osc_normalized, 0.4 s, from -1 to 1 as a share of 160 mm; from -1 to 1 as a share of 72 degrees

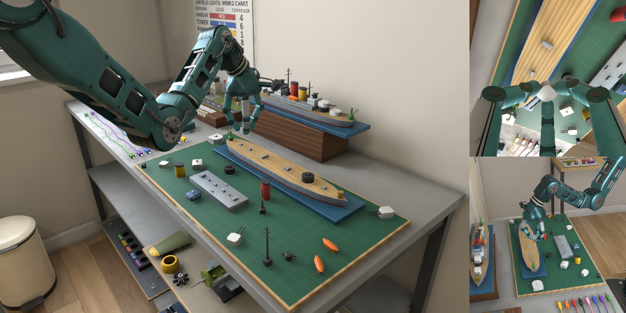R 565 184 133, 0 -1 -100, -100 0 0, 24, tips 0 -20 152, 17 10 152, -18 10 152. Base. Camera 57 -527 491, 49 74 -46, 82 -57 -5

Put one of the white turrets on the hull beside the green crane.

[0.136, 0.308, -0.312, -0.005, 0.004, 0.194, 0.88, 0.000, 0.000, 0.000, 0.000, 0.000, 0.000, 0.000, 0.000, 0.000, 0.000, 0.000, 0.000]
